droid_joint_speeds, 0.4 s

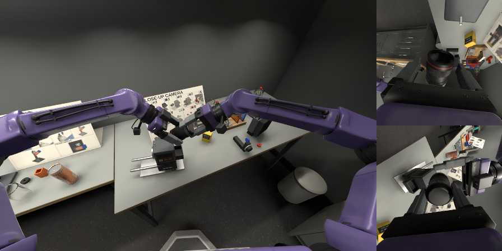R joints 116 50 70 110 -20 -50 50, 471 -16 1173, 0 82 -57, 0 57 82, 58. L joints 117 46 71 108 -28 -58 -28, 471 21 1155, -1 -70 -71, 100 0 -1, 88. Torso joints 818. Base. Camera 133 -4 1536, 70 -3 -71, -4 -100 0

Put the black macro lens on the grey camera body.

[-0.01, 0.01, 0.00, 0.00, 0.00, -0.01, -0.01, 0.49, -0.06, 0.00, 0.06, -0.01, -0.05, -0.02, 0.04, 0.06, 0.001, 0.000, 0.000, 0.000]
